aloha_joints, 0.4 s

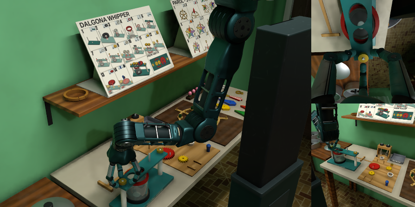R joints -74 8 98 -42 -106 -96, 238 306 942, 0 0 -100, -93 36 0, 42, tips 0 -29 152, 25 15 152, -26 15 153. Torso joints 832. Base. Camera -524 797 1698, 68 -57 -45, -64 -77 0
[-1.300, 0.143, 1.708, -0.726, -1.847, -1.680, 0.28, 0.000, -0.029, 0.152, 0.025, 0.015, 0.152, -0.026, 0.015, 0.153, 0.832, 0.000, 0.000, 0.000]

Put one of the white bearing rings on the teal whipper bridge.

[-1.290, 0.147, 1.825, -0.749, -1.917, -1.786, 0.29, 0.000, -0.029, 0.153, 0.025, 0.015, 0.152, -0.026, 0.014, 0.153, 0.832, 0.000, 0.000, 0.000]
